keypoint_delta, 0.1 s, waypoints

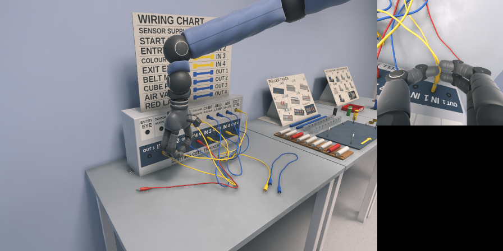R -39 384 716, -3 100 2, -63 0 -78, 0, tips 0 -13 158, 15 7 160, -15 10 161. Base. Camera 493, 0 36 93, 100 1 0

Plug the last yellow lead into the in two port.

R511515543502499504498500508t500503499i500497498m500496498 B500500500
